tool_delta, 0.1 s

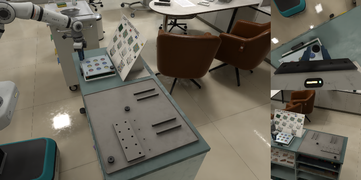R -351 708 1126, 0 100 0, 1 0 100, 36. Base. Camera 781, 1 66 75, 100 -1 0

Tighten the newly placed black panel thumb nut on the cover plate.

R500500500500500495500 B500500500
